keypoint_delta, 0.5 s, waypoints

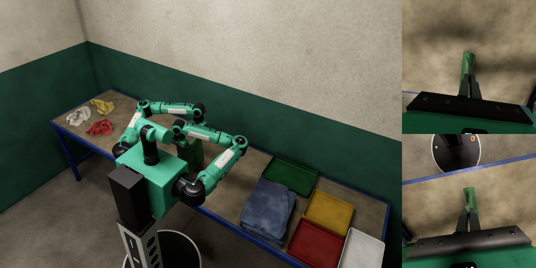R -135 1211 1308, -1 100 0, -82 -1 57, 7. L -15 1210 1485, 0 100 0, 82 -1 -58, 4. Base. Camera 1470, 0 63 78, 100 0 0

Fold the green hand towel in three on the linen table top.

R546449468504499496497499501 L546448467497499503504499498 B500500500
